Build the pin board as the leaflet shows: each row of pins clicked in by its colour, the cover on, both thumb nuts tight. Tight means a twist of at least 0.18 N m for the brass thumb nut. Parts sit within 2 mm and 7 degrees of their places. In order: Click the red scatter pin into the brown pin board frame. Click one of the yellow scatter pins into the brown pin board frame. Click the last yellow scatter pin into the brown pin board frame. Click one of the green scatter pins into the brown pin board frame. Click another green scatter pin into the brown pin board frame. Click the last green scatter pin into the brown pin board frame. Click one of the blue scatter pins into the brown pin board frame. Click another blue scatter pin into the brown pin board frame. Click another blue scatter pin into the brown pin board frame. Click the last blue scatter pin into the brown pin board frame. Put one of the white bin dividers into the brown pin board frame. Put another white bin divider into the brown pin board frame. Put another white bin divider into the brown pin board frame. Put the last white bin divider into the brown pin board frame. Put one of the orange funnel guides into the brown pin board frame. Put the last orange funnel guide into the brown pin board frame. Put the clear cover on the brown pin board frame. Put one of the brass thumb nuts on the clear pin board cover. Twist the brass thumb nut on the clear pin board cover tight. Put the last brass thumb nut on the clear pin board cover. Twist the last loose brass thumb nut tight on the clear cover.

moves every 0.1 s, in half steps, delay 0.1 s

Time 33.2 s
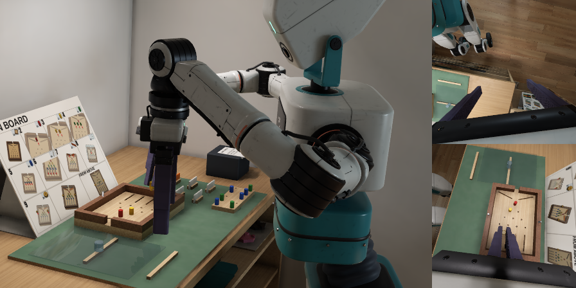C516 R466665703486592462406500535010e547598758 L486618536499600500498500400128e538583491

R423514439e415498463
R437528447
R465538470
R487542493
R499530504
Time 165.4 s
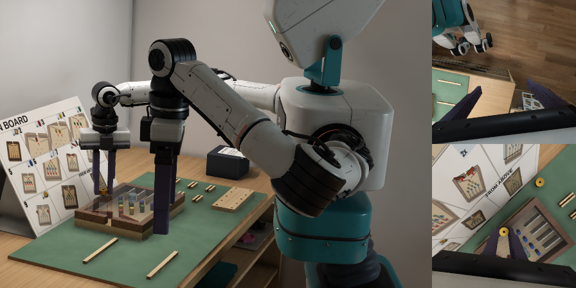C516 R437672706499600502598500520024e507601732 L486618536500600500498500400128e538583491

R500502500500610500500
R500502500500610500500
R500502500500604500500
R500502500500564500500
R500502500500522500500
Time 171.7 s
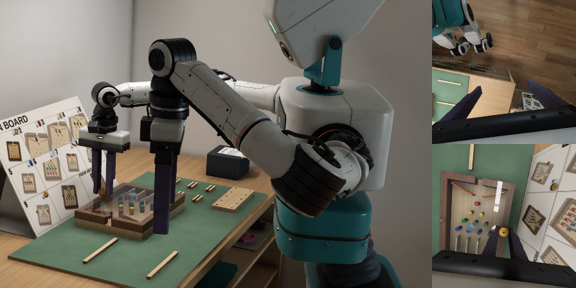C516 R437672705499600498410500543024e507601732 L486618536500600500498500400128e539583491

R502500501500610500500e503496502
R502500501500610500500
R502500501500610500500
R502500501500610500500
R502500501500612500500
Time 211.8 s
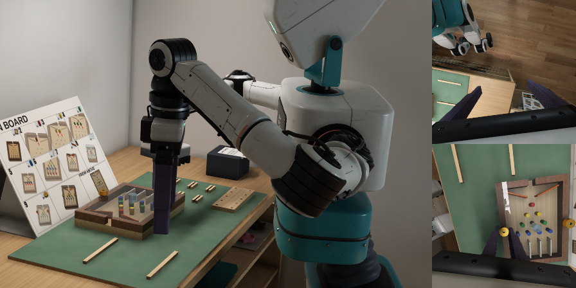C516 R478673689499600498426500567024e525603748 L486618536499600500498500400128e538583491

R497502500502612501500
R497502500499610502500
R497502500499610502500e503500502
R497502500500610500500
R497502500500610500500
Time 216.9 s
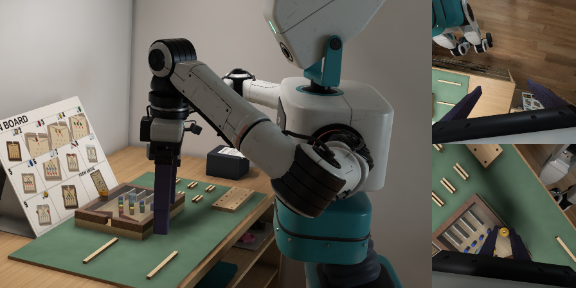C516 R478673689502600501544500410032e525602748 L486619536500600500498500400128e538583491

hold
R500500500
R500500500502500501468
hold
R500500500500500500500
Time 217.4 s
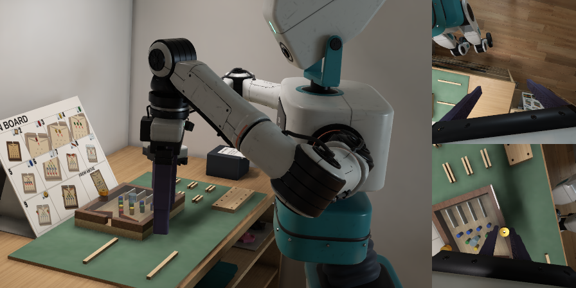C516 R478673689501600502567500426032e525602748 L486618536500600500498500400128e538583491

hold
hold
hold
R498500499500508500500
R498500499500546500500
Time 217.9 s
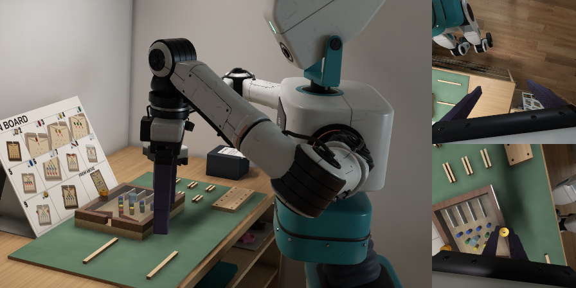C516 R478673689501600502567500426025e525602748 L486618536500600500498500400128e538583491

R498500499500588500500
R498500499500608500500e498498499
R498500499500610500500
R498500499499610502500
R498500499499610502500
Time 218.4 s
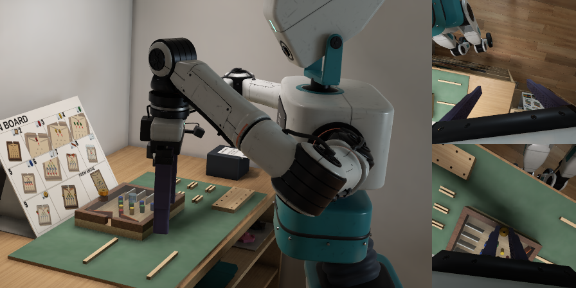C516 R478673689502600500488500401025e524602748 L486618536500600500498500400128e539583491

R498502499500610500500e498500499
R500502500500610500500
R500502500499610502500
R500502500499610502500
R498502499500610500500e500498503
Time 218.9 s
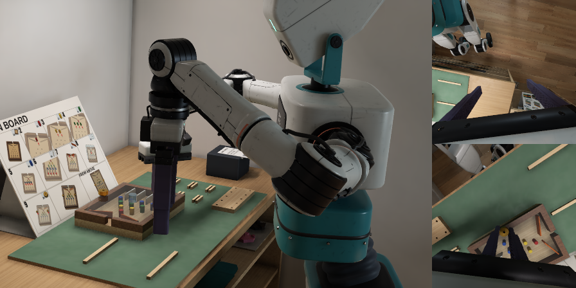C516 R478673689501600498408500460025e525603748 L486619536500600500498500400128e539582491

R500502497500610500500
R500502497499612502500
R500500497499612502500
R498500499499610502500
R497500498500610500500
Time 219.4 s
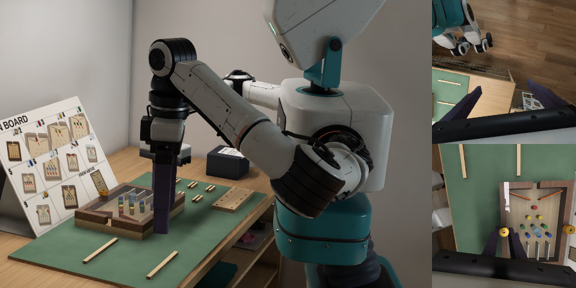C516 R478673689499600498420500560025e525603748 L486618536499600500498500400128e538583491

R498500499500610500500e498498499
R498500499499610502500
R498500499499610502500
R498500499499610502500
R498500499500610500500
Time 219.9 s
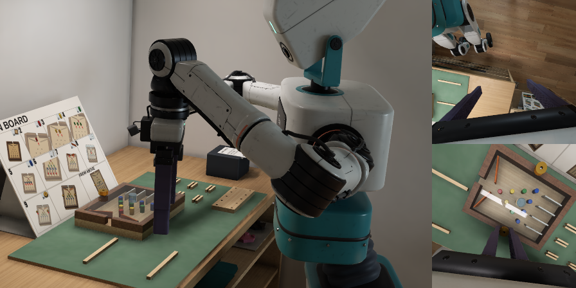C516 R478673689498600500511500599025e525604748 L486618536500600500498500400128e538583491

R498500499500612500500e497496498
R498500499500612500500
R498500499500610500500
R497500500502610501500
R497500500500610500500
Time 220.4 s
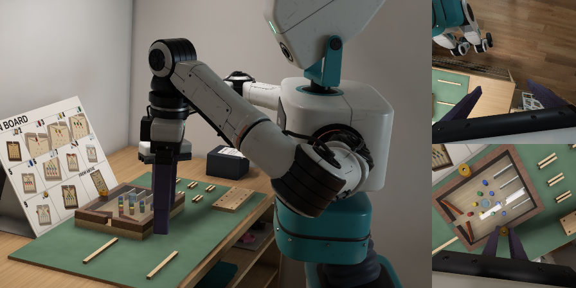C516 R478673690499600502592500540025e525604748 L486618536500600500498500400128e538583491

R499502502500610500500
R500502500500604500500e500498500
R500502500500564500500
R500502500500522500500
hold
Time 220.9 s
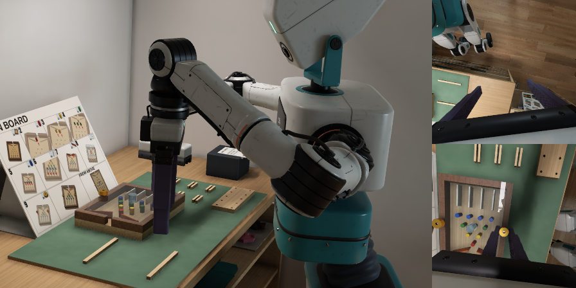C516 R478673689501600502593500462024e525605748 L486618536499600500498500400128e538583491

hold
R500502500500500500514
R500502500500500500508
hold
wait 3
R500502500500492500500
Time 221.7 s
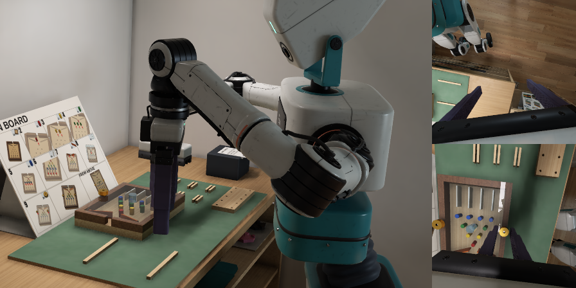C516 R478673689501600502592500462033e525605748 L486618536500600500498500400128e538583491

R500500500500456500500
R500500500500414500500
R500500500500396500500
R500500500500394500500
R500500500500392500500
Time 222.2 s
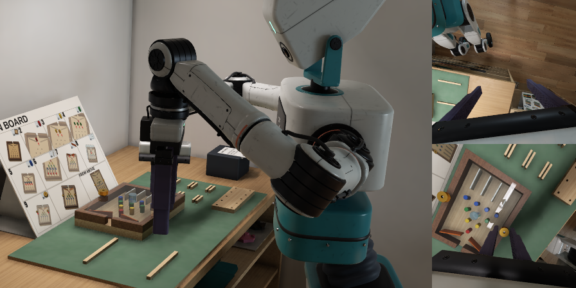C516 R478673690500600502599500514033e525605748 L486618536500600500498500400128e538583491

R500500500500392500500e498494499
R500500500500394500500
R499500502500394500500
R499500502500392500500
R500502500500392500500e498496499
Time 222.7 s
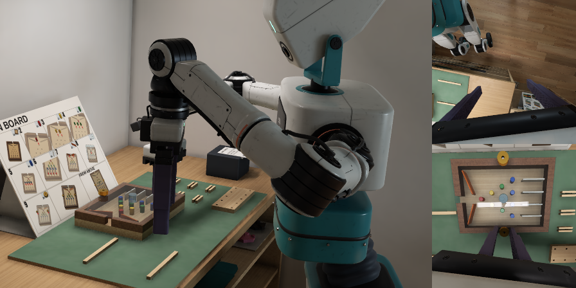C516 R477673689498600501541500591032e525604748 L486618536500600500498500400128e539583491

R500502500500394500500
R503500500500394500500
R502500501500392500500
R500500500500392500500
R498500499500394500500e497494498
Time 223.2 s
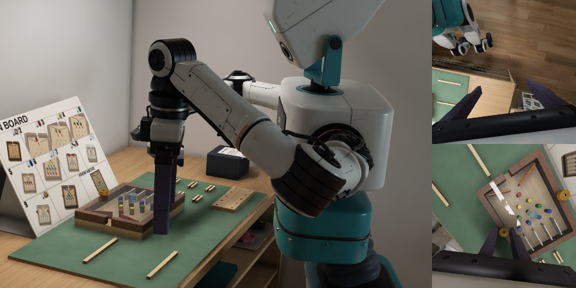C516 R477673689498600499444500583032e525604748 L486618536500600500498500400128e539583491

R500500497500394500500
R498502499500392500500
R500502500500400500500
R501502498500438500500
R501502498500478500500
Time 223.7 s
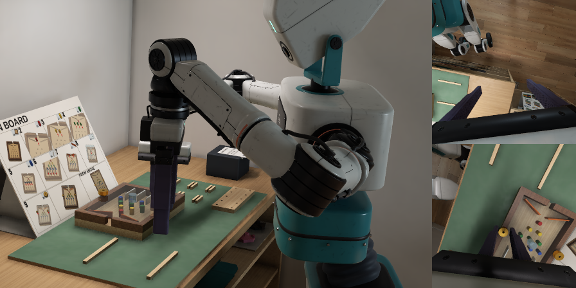C516 R477673689499600498400499499033e525603748 L486618536500600500498500400128e539583491

hold
R500502500500500500467
hold
hold
hold
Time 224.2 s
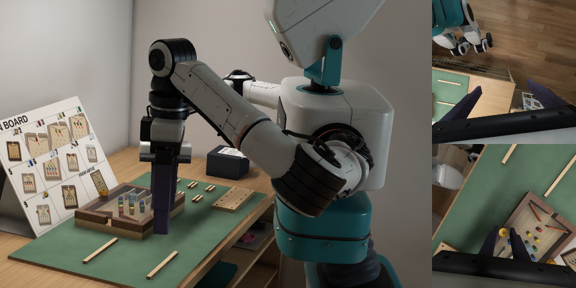C516 R478673689499600498401499489032e525603748 L486618536500600500498500400128e539583491

R498502503
R498502503501500498500
R498502503501508498500
R498502503500546500500
R498500503500586500500e498496499
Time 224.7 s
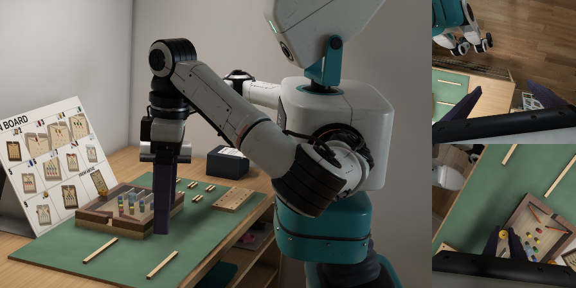C516 R478673688500600498400500491024e525603748 L486618536500600500498500400128e539583491

R499500504500604500500
R500500503500608500500
R503500502500608500500
R506500502500608500500
R507500500501608498500e498500499
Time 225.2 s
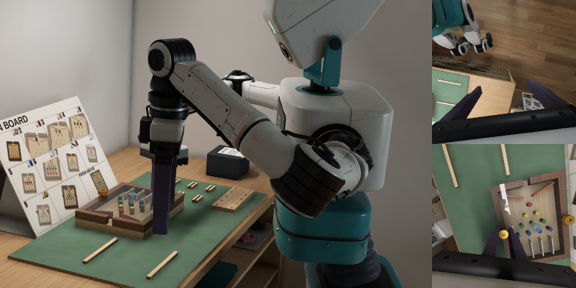C516 R476673689498600498431500572024e525604748 L485618536500600500498500400128e538583491

R507500500500608497500
R506500499498608499500
R505500496498608499500e498498499
R505502494498608499500
R505502494498608499500
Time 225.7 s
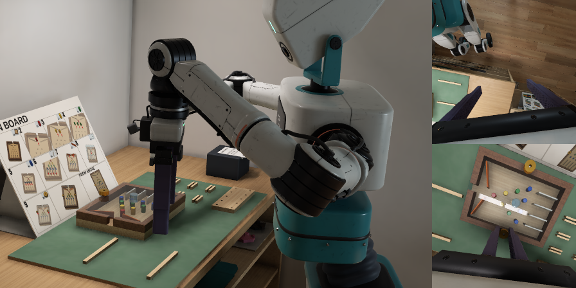C516 R477673690497600501524500597024e525604748 L485619536500600500498500400128e538583491

R502502494498608499500
R500500493498608499500
R497500493499610502500
R500500497500604500500e498498499
R498500499500566500500
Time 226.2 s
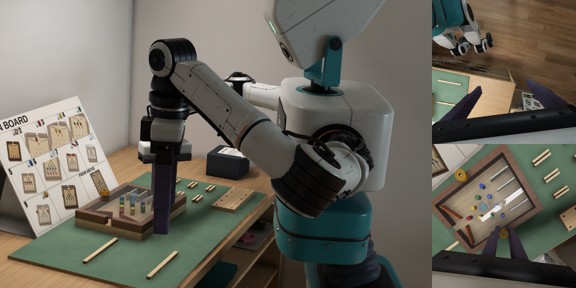C516 R478673690499600502595500533025e525605748 L486618536500600500498500400128e538583491

hold
hold
hold
R496500502500502500514
hold
hold
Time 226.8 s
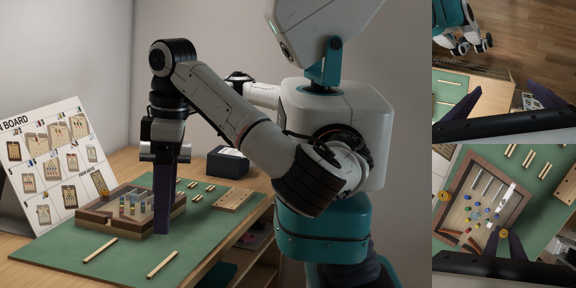C516 R478673690500600502600500505024e525605748 L486618536499600500498500400128e538583491

hold
hold
hold
R500486500
R497462500
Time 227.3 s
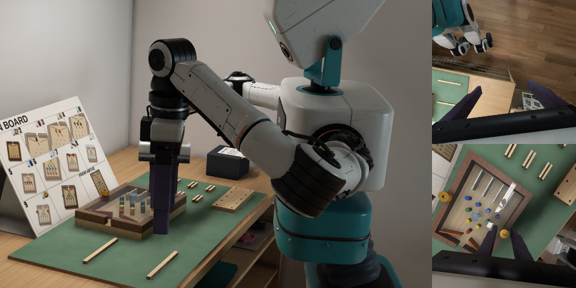C516 R478673690500600502600500504038e525605748 L486618536500600500498500400128e538583491

R502438511500500500526
R512424531
R526432556
R535456577500500500500
R537474589
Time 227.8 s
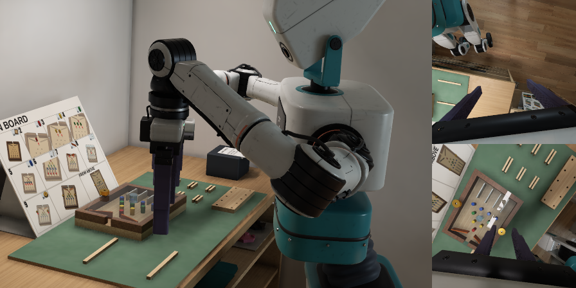C516 R480658696500600502600500504055e530599751 L486619536500600500498500400128e538583491

R536482590
R530484578
R524488559
R513492537
R504496515
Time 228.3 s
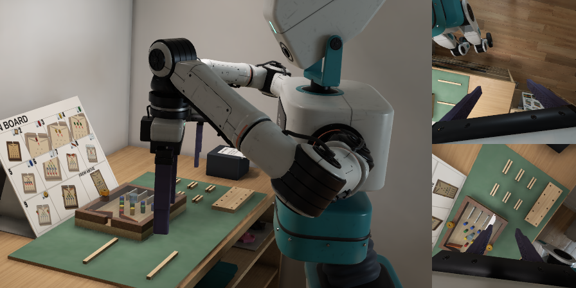C516 R489652718500600502600500504064e551598759 L486618536500600500498500400128e538583491

hold
hold
hold
hold
hold
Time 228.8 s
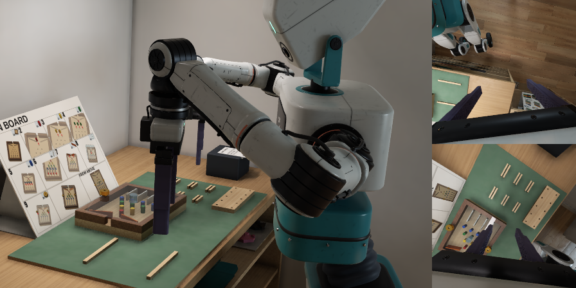C516 R490652720500600502600500504064e552598759 L486618536500600500498500400128e538583491

hold
hold
hold
hold
hold
